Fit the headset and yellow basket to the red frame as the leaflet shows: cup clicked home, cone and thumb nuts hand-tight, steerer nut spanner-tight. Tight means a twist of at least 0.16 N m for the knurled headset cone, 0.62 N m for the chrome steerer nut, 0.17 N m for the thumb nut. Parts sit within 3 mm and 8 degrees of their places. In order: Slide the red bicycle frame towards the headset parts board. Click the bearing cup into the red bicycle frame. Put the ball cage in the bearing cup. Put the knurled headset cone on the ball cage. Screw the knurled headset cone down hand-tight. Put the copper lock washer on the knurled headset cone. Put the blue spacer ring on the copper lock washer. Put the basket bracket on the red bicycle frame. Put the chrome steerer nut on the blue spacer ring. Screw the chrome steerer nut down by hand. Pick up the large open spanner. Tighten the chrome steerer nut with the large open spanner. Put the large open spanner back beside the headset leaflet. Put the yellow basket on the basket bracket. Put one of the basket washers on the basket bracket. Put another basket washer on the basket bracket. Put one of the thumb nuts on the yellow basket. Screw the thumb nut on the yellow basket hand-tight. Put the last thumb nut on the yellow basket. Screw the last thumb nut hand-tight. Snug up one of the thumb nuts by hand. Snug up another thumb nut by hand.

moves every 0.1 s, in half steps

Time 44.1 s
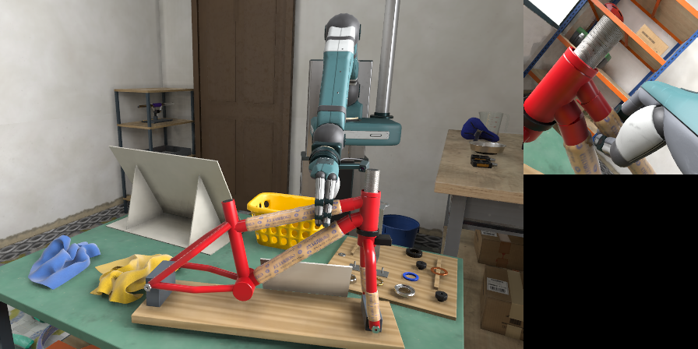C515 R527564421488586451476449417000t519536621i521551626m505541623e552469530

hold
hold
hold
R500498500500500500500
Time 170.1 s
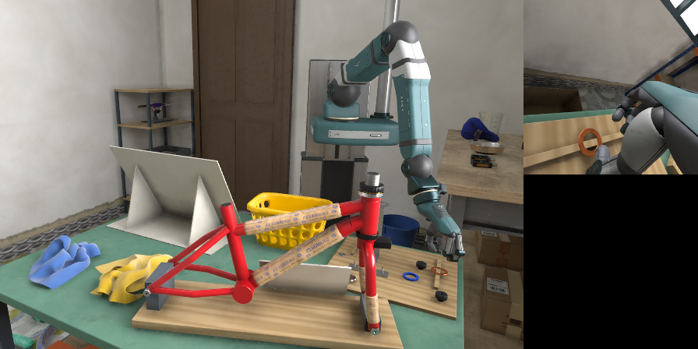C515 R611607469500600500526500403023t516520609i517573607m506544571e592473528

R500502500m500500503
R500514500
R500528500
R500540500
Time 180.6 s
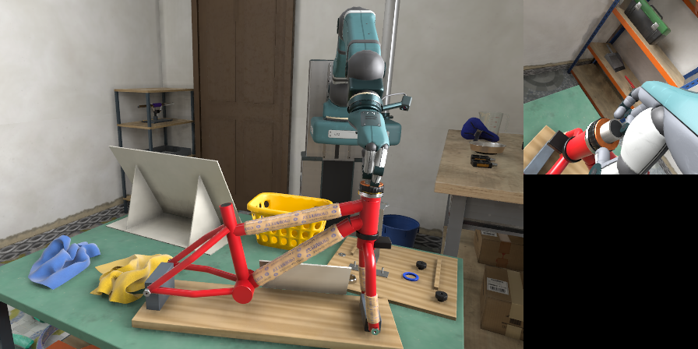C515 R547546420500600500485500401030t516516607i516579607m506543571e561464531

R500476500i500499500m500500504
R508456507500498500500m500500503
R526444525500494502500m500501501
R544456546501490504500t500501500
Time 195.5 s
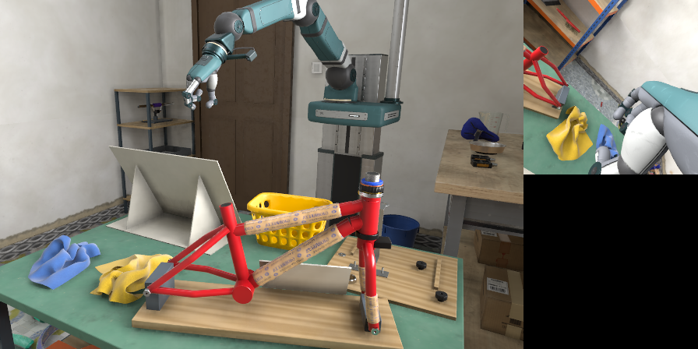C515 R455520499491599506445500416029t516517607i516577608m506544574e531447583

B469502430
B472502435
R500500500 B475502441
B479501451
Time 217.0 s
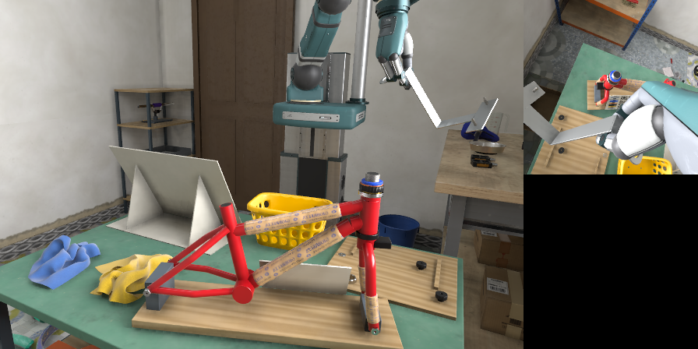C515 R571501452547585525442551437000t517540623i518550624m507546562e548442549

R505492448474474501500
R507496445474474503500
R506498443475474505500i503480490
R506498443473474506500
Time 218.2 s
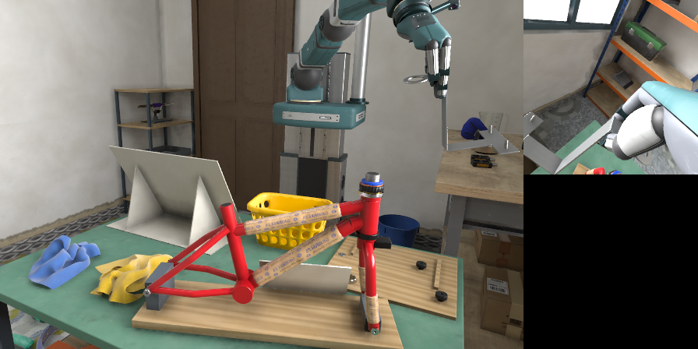C515 R573503419524597498482502402000t516541623i517550624m507545562e549462537

R503570487
R504554497496498501500
R502530502
R502510502
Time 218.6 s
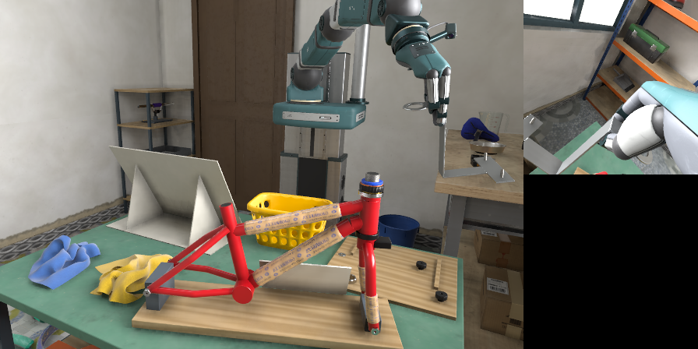C515 R573515417523597494485498401000t516541623i517550624m507545562e550462537

hold
hold
hold
hold
R503498504
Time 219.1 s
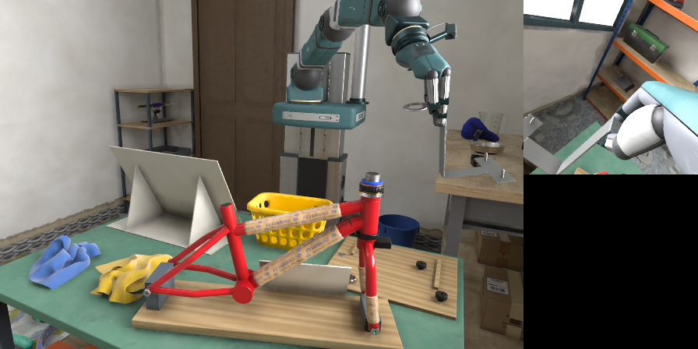C515 R573515417523597494485498401000t516541623i517550624m507545562e550462537

hold
R502498502
hold
hold
R486518501496500499500
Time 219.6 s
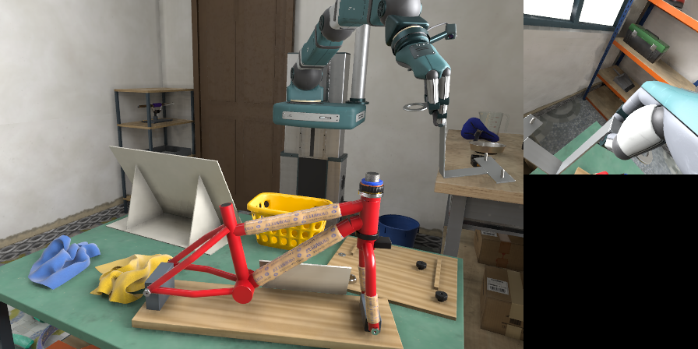C515 R573515417523597494485498401000t516541623i517550624m507545562e550462537

R468538503488500501500
R449560502482502502500
R437574503478502505500
R441584502478502505500
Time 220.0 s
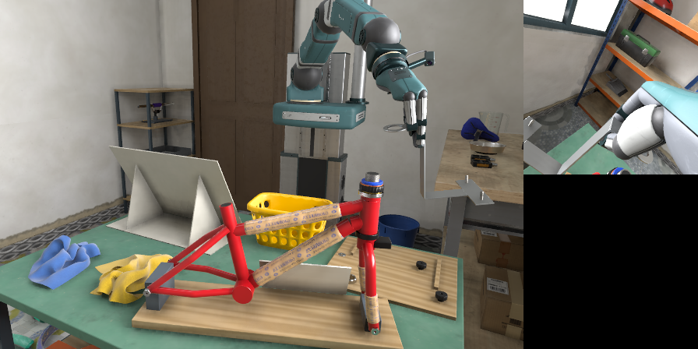C515 R564527417521596483484486402000t516541623i517550624m507545562e546457539

R453582502482502504500
R476572501490500502500
R492554502
R500530500
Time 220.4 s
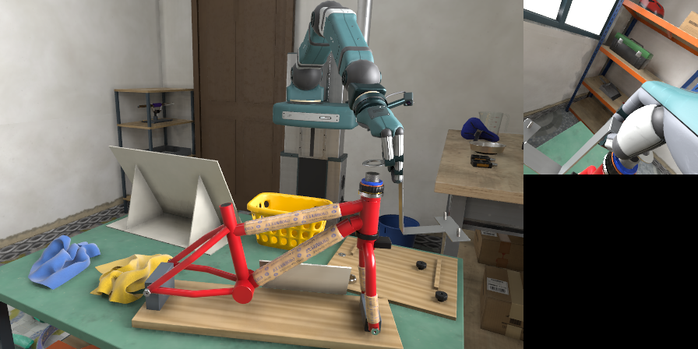C515 R558542417519595475484478404000t516541623i517550624m507545562e544460537

R498508500
Rt506521491
hold
hold
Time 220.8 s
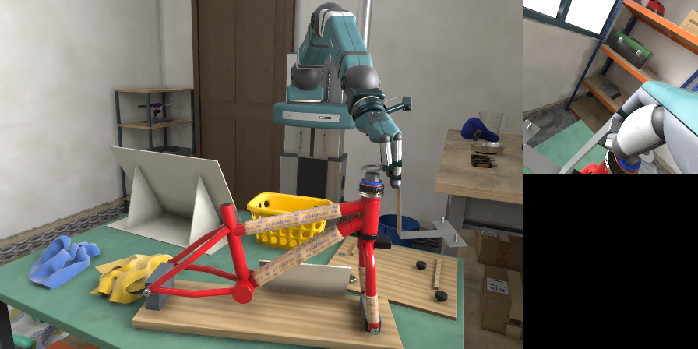C515 R557543417518595475484478404000t516541623i517550624m507545562e544461537

R502504502
R500508502
R500510502
R502508500
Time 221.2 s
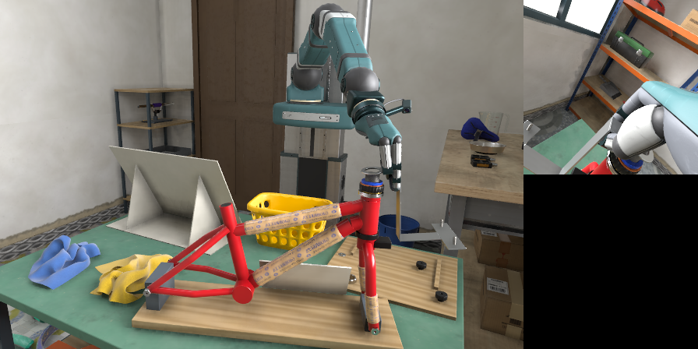C515 R557545417518595475484478404000t516541623i517550624m507545562e544461536

R504508501
R504506501
R504506501
R504506501
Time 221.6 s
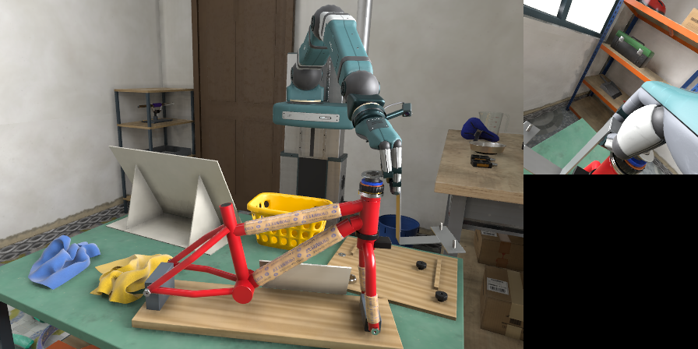C515 R558546417519595475484478404000t516541623i517550624m507545562e544462536

hold
hold
hold
R504502499495502497500t506519492i504481491
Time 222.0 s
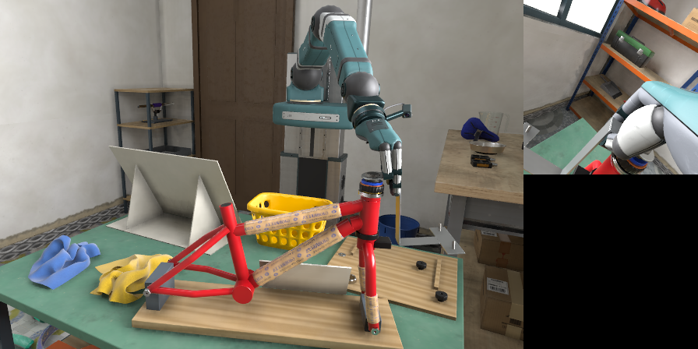C515 R558547417519595475484478404000t516541623i517550624m507546562e544463536

R504502499489502494500t506515494i503485493
R504504499488504492500t505513495i502487494
R504504499492504491500t505511496i502489495
Rt506510497i502490496
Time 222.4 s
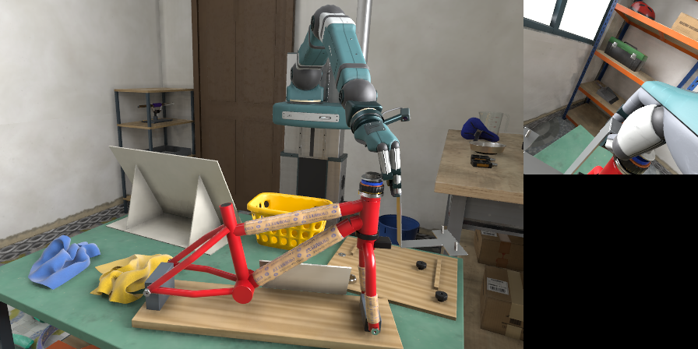C515 R558547416522592468480472406000t515541623i517550624m507546562e544462536

R502504502t506509497i502491497
R502504502500500498500
Rt506508498i501491497
hold
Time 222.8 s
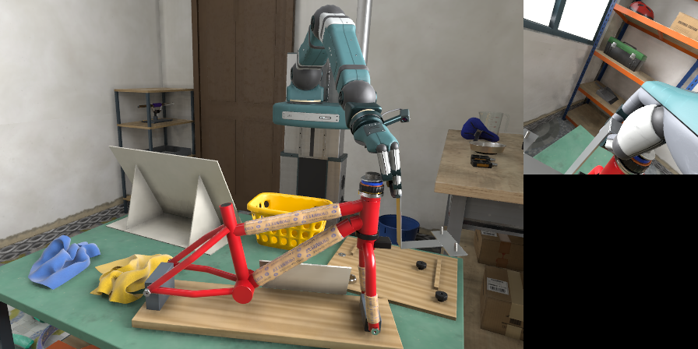C515 R558547416522592467479472406000t515540623i517551625m507546562e544462536

R500498500500500500500t506507498
Ri501491496
Rt506508497
hold
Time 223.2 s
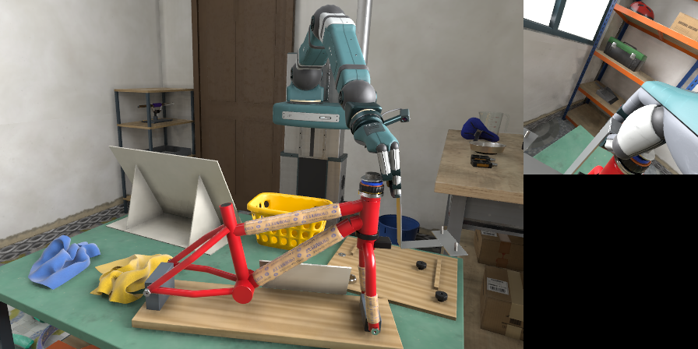C515 R558547416522592467480472406000t515540623i517551625m507545562e544462536

R502500502t505507498i501493498
Rt502503499i500497499
Rt500499500i500501500
Rt501497500i500502499
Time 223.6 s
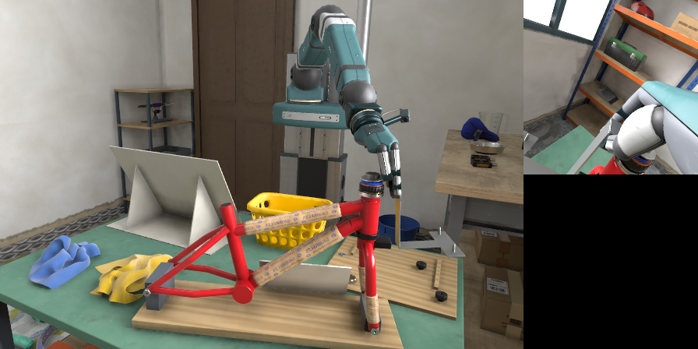C515 R558547416522592467480472406000t513539623i517552625m507545562e544462536

Rt501495500i499504499
Rt503484501i499516500m500499504
Rt504470500i499525501m500500505
Rt505468500i499522501m500499508
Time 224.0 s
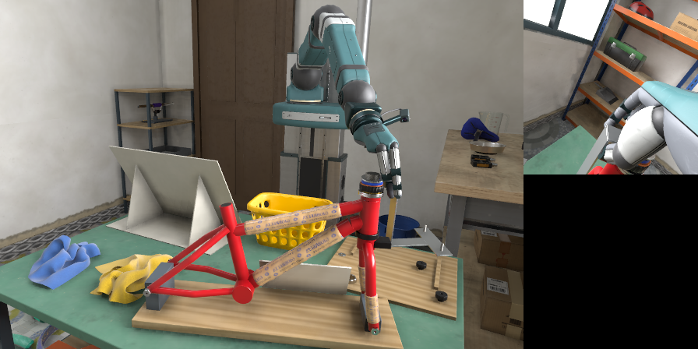C515 R557547416522592467479471406020t510523623i516570625m507545566e544462536

R502500502t507471499i499514501m500499504
Rt508478498m500500505
Rt510485499i500502500m500500502
Rm500500503
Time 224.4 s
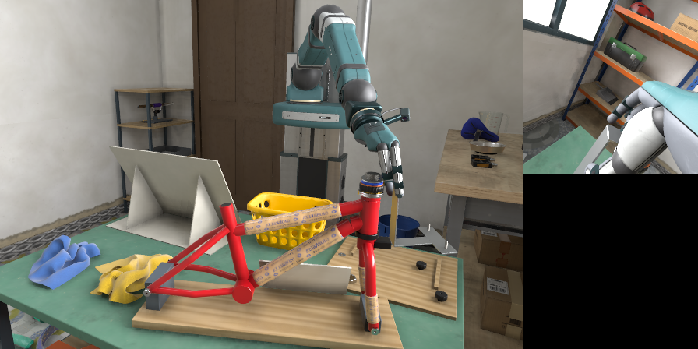C515 R558547416522592467480472406047t516500622i515579626m507544571e544462536

Rt508500501m499499505
Rt499513502m500499503
Rt496515502m500500502
R496500501t496512501
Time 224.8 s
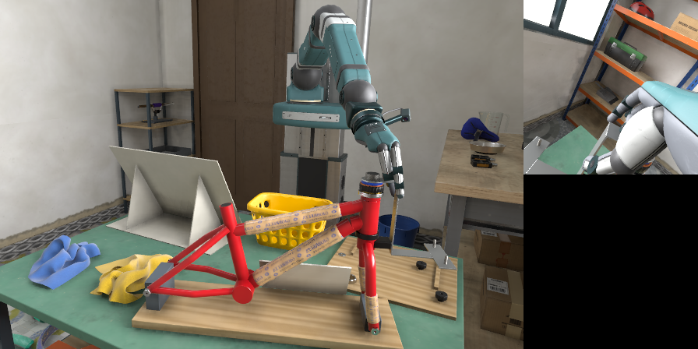C515 R558547416522592467480472406036t516510624i515579625m506543574e544462536

hold
hold
hold
hold
R502502500
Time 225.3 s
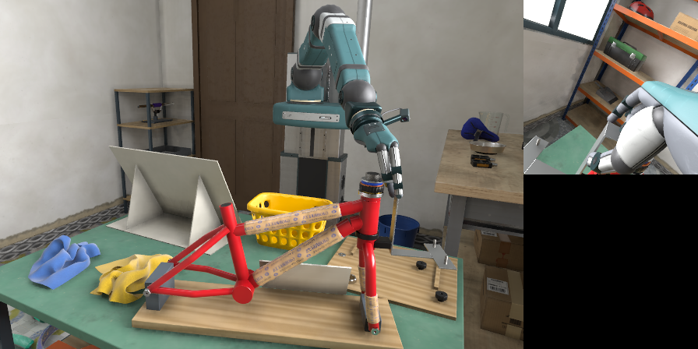C515 R558547416522592467479472406033t515514624i515579625m506544574e544462536

R502494500
R504472501m499500500
R502450510502498502500
R498434531506496507500
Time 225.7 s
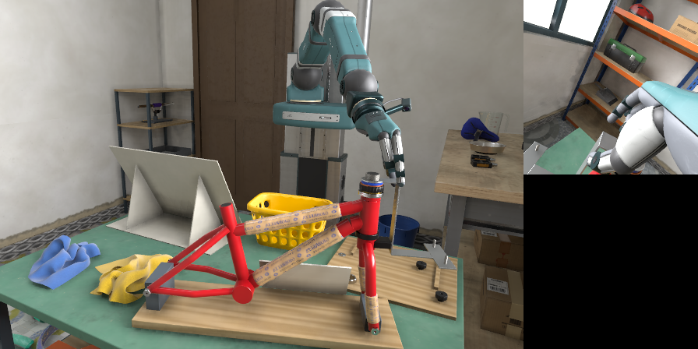C515 R558540418522592468480472406032t515514624i515579625m506544574e544459538

R494442559511492512500
R491472582517488515500m501500500
R490504596522486518500
R490522600522484518500
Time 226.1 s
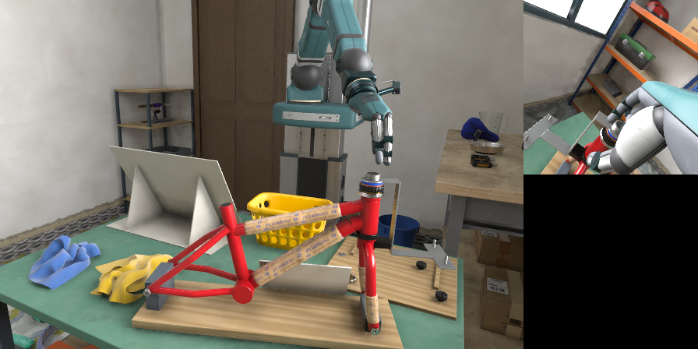C515 R556536435513597481491482402032t515514624i515579625m506544574e543444547

R490532600522484518500
R491546594522484516500
R491564582519486514500
R493582565517488511500
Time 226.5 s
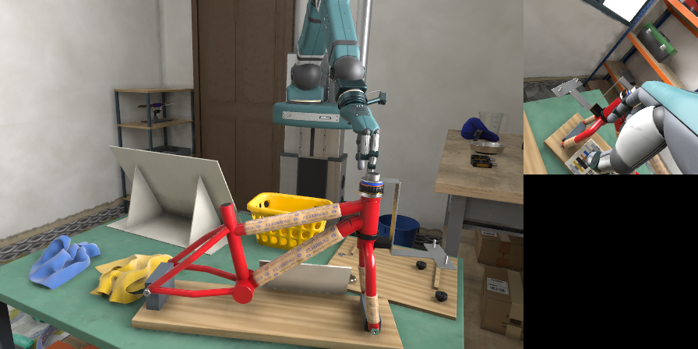C515 R554547454503600495503494400032t515514624i515579625m507544574e543438552

R494594548512492508500
R497602533509494504500
R498604519505496503500
R500606508
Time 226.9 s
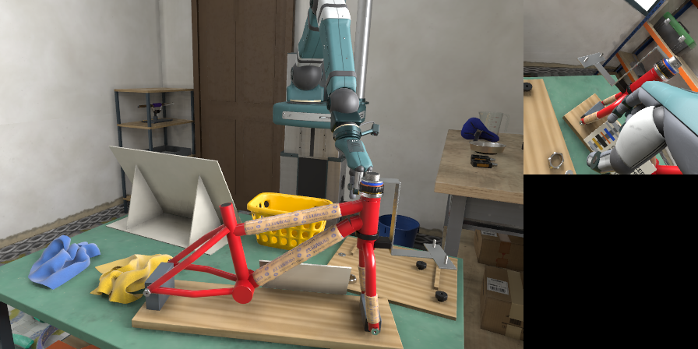C515 R553568460500600500507500400032t515514624i515579625m507544574e543446545

R499608504
R500608502
R500606500
R500602500
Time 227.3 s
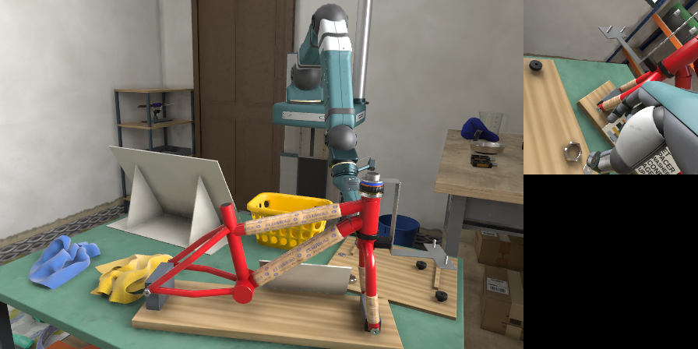C515 R553591460500600500507500400032t515514624i515579625m507544574e544461536

R498592500
R498572500
R500546500
R500522500
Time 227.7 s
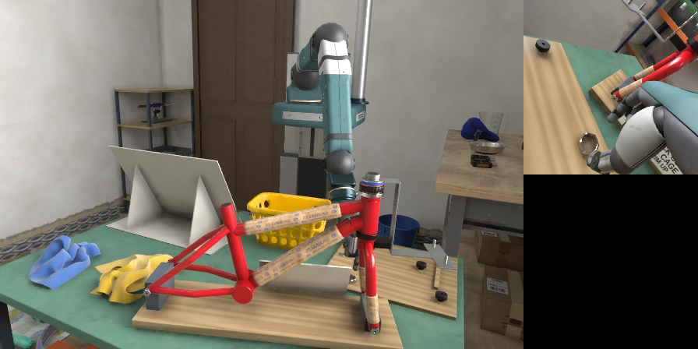C515 R553604460500600500507500400032t515514624i515579625m507544574e544474532

hold
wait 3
R498500500
R496500501
hold
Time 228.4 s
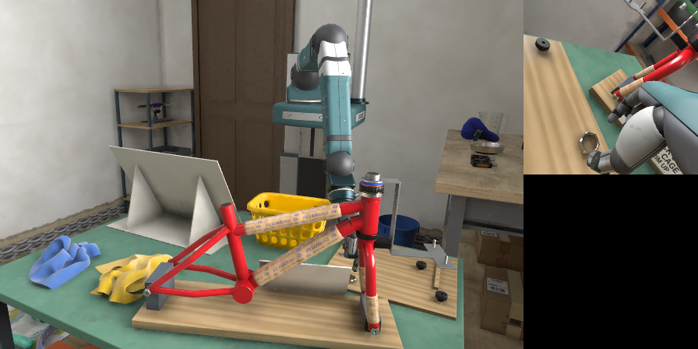C515 R552605460500600500507500400032t515514624i515579625m507544574e544475531

hold
R499522496
R497546495
R497554496
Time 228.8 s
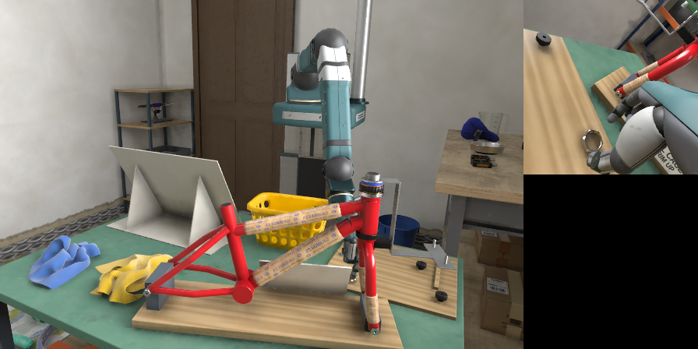C515 R552609460500600500507500400032t515514624i515579625m507544574e544479530

R500544498500500500500
R500524500
hold
hold
Rt500505500i500495500
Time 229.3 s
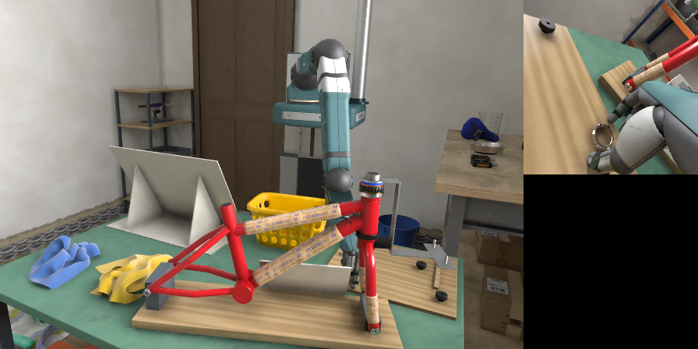C515 R552615460500600500507500400032t515514624i515579625m507544574e544485530

hold
Ri500495500
Rt500504500i500495500
Rt500504500i500495500
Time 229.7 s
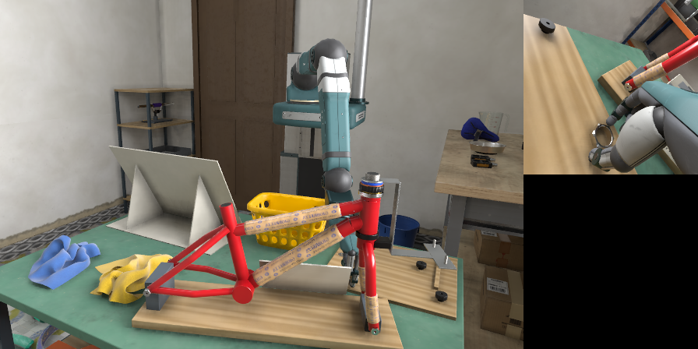C515 R552615460500600500507500400024t515520624i515573625m507544574e544485530

Ri500495500
Rt500504500i500495500
Rt500504500i500495500
Rt500502499i500497499
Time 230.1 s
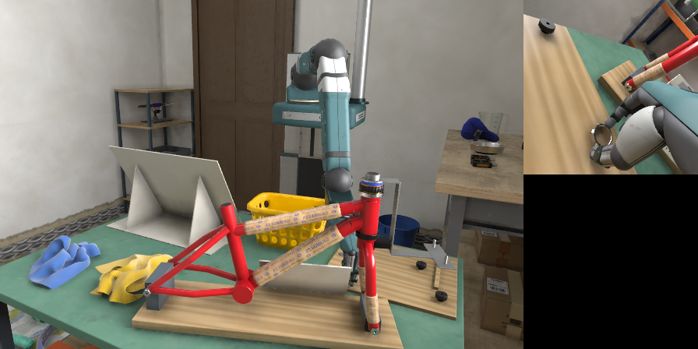C515 R552615460500600500507500400019t516522624i515570626m507544574e544485530

Rt500506499i501493498m500500498
Rt501511498i502488497m500500497
Rt500512498m500500497
Rt500513497i501489497m500500497
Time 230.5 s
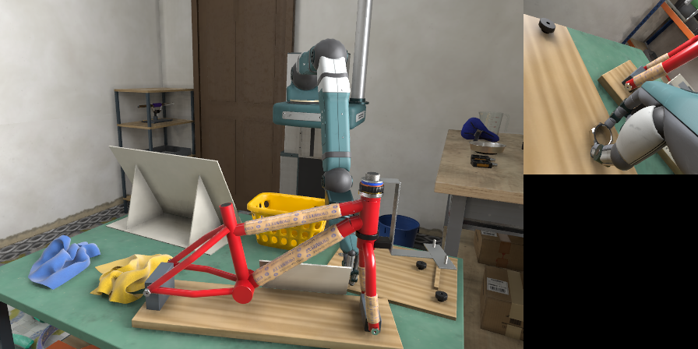C515 R552615460500600500507500400016t516524624i516567625m507544571e544485530

Ri501488497m500500497
Rt501512497m500500497
Rm500500497
Rm500500497
R500498500
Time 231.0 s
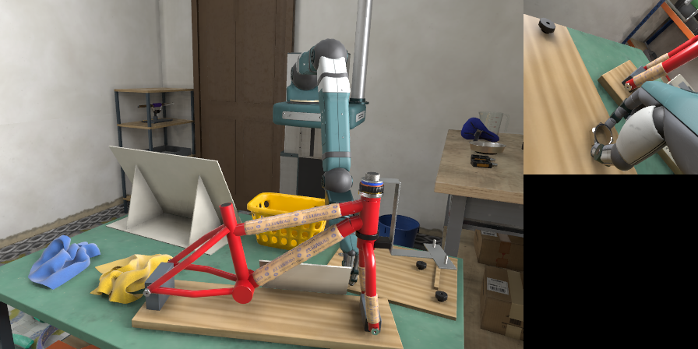C515 R552615460500600500507500400016t516525624i515567625m507544567e544485530

R500482500m500500497
R500460500
R500430500
R500410500m500501498
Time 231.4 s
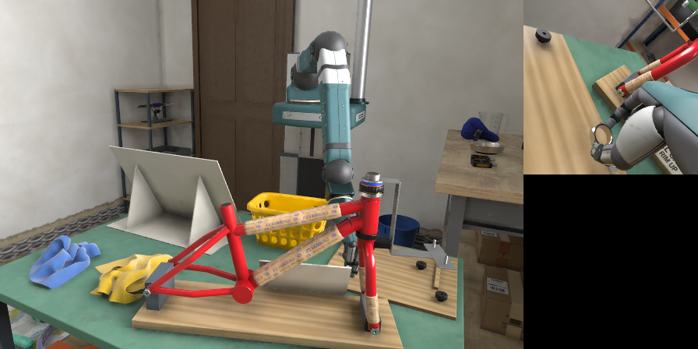C515 R552607460500600500507500400016t516525624i515567625m507544565e544478531

R500396500
R500392500
R500388500
R500388500
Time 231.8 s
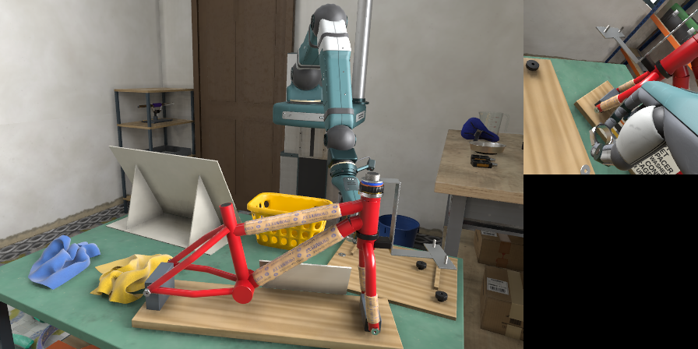C515 R552585460500600499506499400016t516525624i515567625m507545563e543459537

R500390500
R500390498
R498392490
R496394480
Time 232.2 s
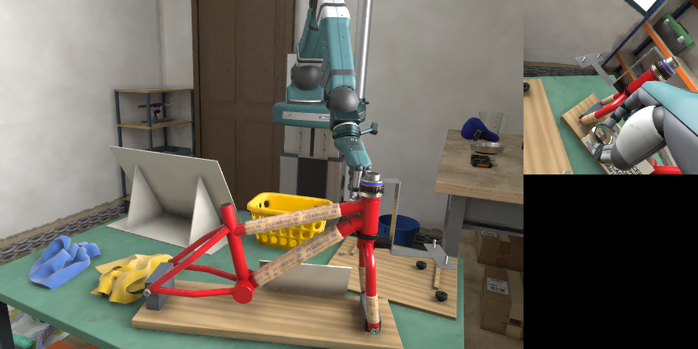C515 R552562459500600500506500400016t516525624i515567625m507545563e543444547

R495398464502502500500
R492402451
R490412435500502500500
R488424423500502500500
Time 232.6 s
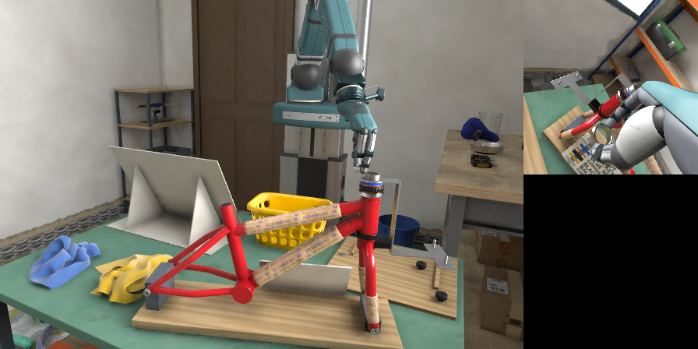C515 R550542449500600500505500400016t516525624i515567625m507545563e542439551

R488436413500504500500
R487444407
R485448407
R486450413498502500500
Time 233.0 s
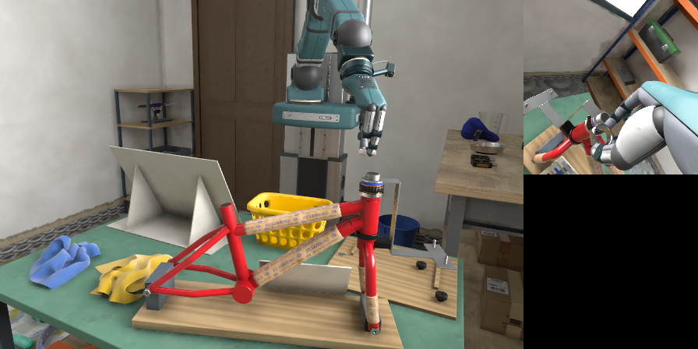C515 R548529430500600501503501400016t516525624i515567625m507545563e541449543

R487460429
R491470449498502500500
R495484475
R498492490
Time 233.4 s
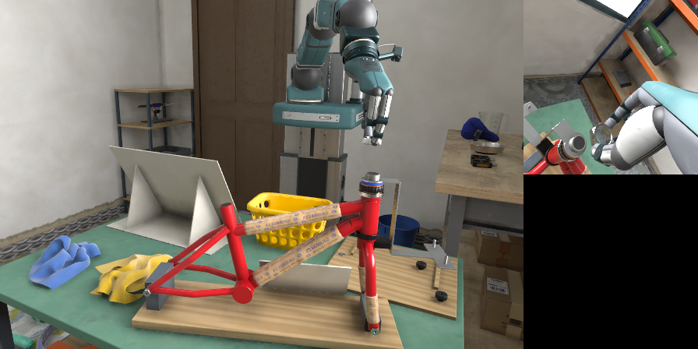C515 R546523419500600501502501400016t516525624i515567625m507545563e540462536

hold
hold
R504514499
R506530501
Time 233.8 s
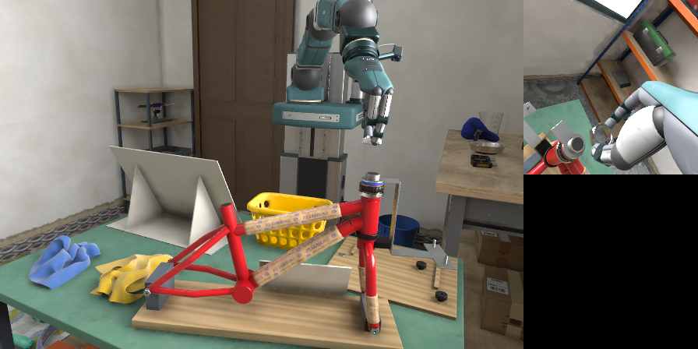C515 R546524419500600500502500400016t516525624i515567625m507545563e540462536

R508544500500500500500
R508550498
R504546499
R502532500
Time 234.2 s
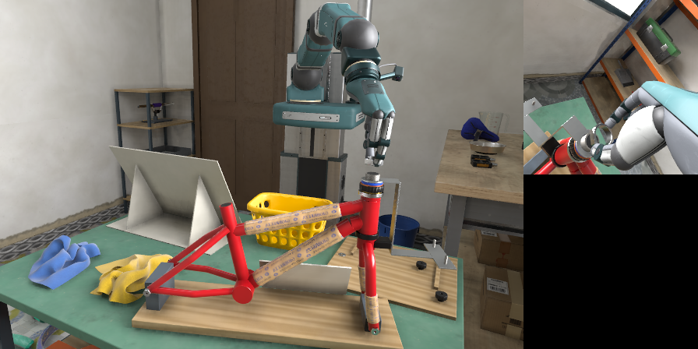C515 R547533419500600501502501400016t516525624i515567625m507545563e541465535

R500516500
hold
hold
hold
R500500502500500500500
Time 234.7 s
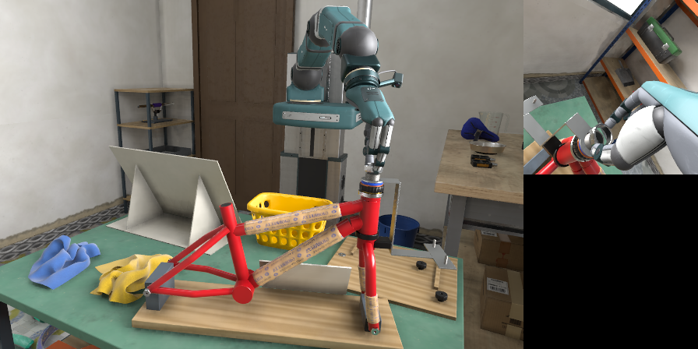C515 R547535419500600500502500400016t516525624i515567625m507545563e541466534

hold
R500502502
R498506500
R498508500
